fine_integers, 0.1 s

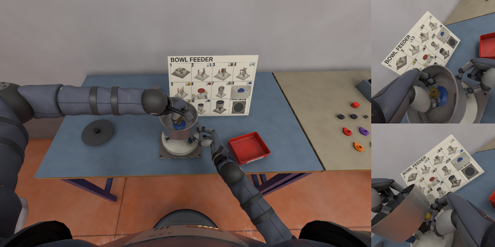R 468 -39 106, 46 83 -31, 88 -48 0, 15, tips 15 31 124, 23 60 125, 6 61 125, -10 43 56, -22 42 50. L 501 26 166, -1 0 -100, -89 46 0, 21, tips 15 -29 124, 24 -64 125, 7 -66 125, -10 -43 56, -22 -42 51. Base. Head 0 55. Camera 122 0 679, 57 0 -82, 0 -100 0
46779,-3889,10649,-18467,-10909,-13423,1459,1493,3122,12400,2344,6020,12522,576,6142,12528,-980,4301,5552,-2243,4233,5047,50140,2559,16642,16269,-26789,-19,2067,1527,-2922,12388,2406,-6394,12498,666,-6584,12486,-1045,-4297,5567,-2208,-4174,5084,0,0,0,-9,9590

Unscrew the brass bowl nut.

46795,-3914,10529,-18502,-10908,-13380,0,1577,4319,12064,2205,5619,12348,585,5343,12105,-991,4300,5558,-2213,4233,5050,50308,2635,16638,21763,-22688,20,550,1617,-4463,11938,2251,-5677,12280,615,-5642,12141,-1067,-4265,5576,-2166,-4171,5079,0,0,-4,-9,9583
